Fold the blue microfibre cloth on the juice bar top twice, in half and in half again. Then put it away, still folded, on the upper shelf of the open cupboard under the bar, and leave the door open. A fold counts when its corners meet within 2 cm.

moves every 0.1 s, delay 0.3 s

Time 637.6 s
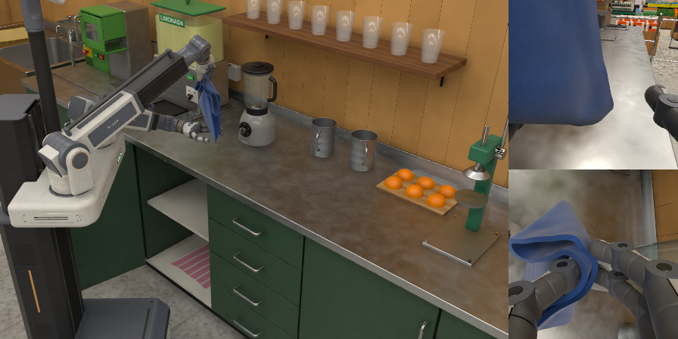C529 R450701804505574568559443557000t500489646i512504646m488502647e431665745 L456762788587500450450500413080t500549646i512452647m488451647e389751801

Li500505500m500505500
Lt500498500i500505500m500505500
Lt500496500i500505500m500505500
Lt500495500i500505500m500505500
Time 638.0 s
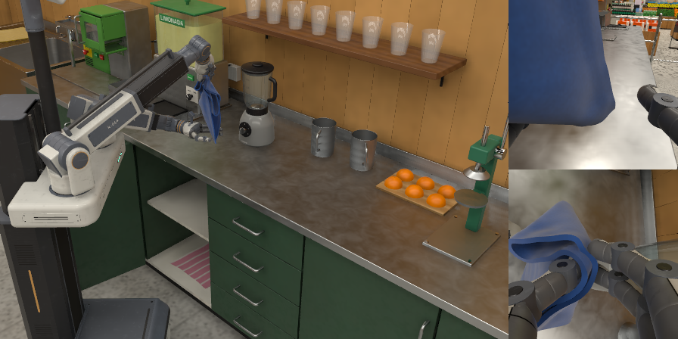C529 R450701804505574568559443558000t500489646i512504646m488502647e431665745 L456762788587500450450500413071t500545646i512457647m488457647e389751801

Lt500495500i500505500m500505500
Lt500495500i500505500m500505500
Lt500495500i500505500m500505500
Lt500495500i500505500m500505500
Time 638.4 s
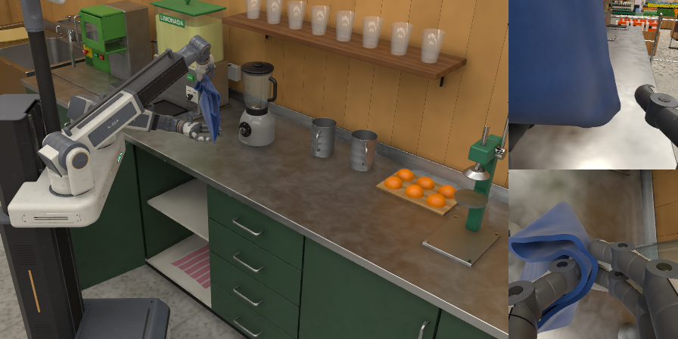C529 R450701804505574568559443558000t500489646i512504646m488502647e431665745 L456762788587500450450500413062t500542646i512463647m488463647e389751801

Lt500495500i500505500m500505500
Lt500495500i500505500m500505500
Lt500495500i500505500m500505500
Lt500495500i500505500m500505500
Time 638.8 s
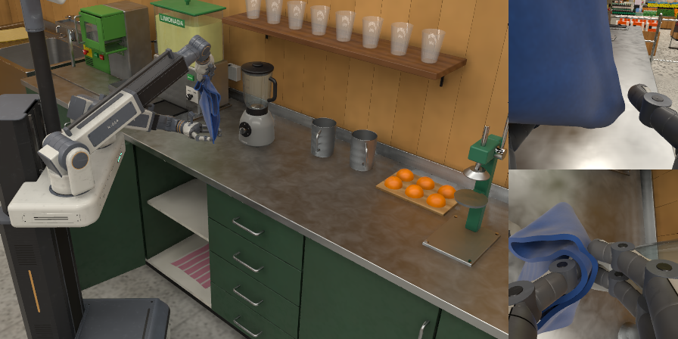C529 R450701804505574568559443558000t500489646i512504646m488502647e431665745 L456762788587500450450500413052t500537646i512467647m488467647e389751801

Lt500495500i500505500m500505500
Lt500495500i500505500m500505500
Lt500494500i500505500m500505500
Lt500495500i500505500m500505500
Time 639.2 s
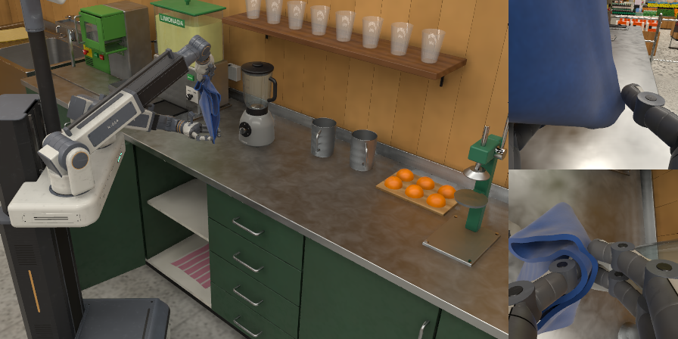C529 R450701804505574568559443558000t500489646i512504646m488502647e431665745 L456762788587500450450500413041t500531646i512473647m488473647e389751801

Lt500495500i500505500m500505500
Lt500495500i500505500m500505500
Lt500495500i500505500m500505500
Lt500495500i500505500m500505500
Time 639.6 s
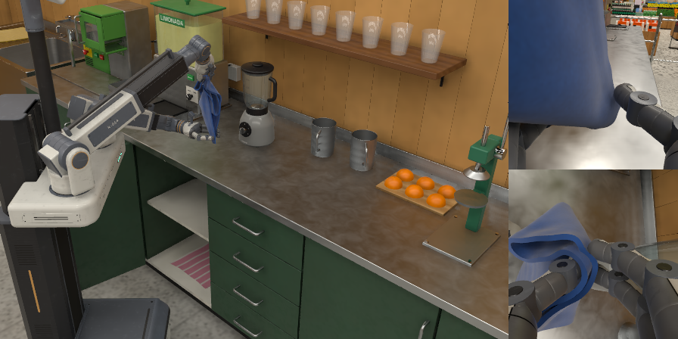C529 R450701804505574568559443558000t500489646i512504646m488502647e431665745 L456762788587500450450500413029t500525646i512479647m488478647e389751801

Lt500495500i500505500m500505500
Lt500495500i500505500m500505500
Lt500495500i500505500m500505500
Lt500495500i500505500m500505500
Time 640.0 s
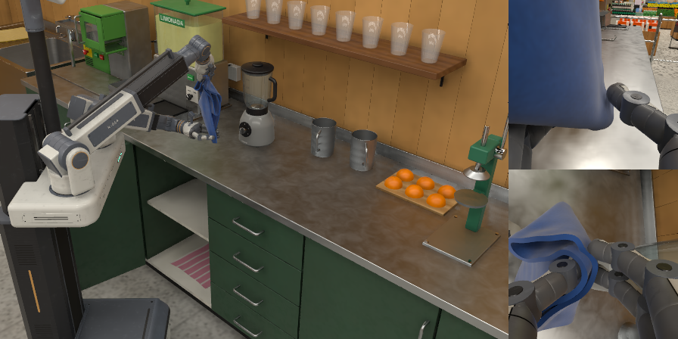C529 R450701804505574568559443558000t500489646i512504646m488502647e431665745 L456762788587500450450500413016t500518646i512485647m488485647e389751801

Lt500495500i500505500m500505500
Lt500495500i500505500m500505500
Lt500495500i500505500m500505500
Lt500495500i500506500m500506500
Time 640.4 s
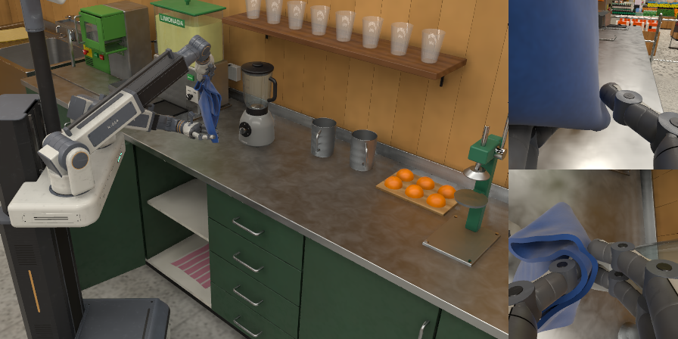C529 R450701804505574568559443558000t500489646i512504646m488502647e431665745 L456762788587500450450500413005t500512646i512490647m488490647e389751801

Lt500494500i500506500m500506500
Lt500495499i500507499m500506499
Lt500489495i500509496m500509496
Lt500479490i500516492m500516492
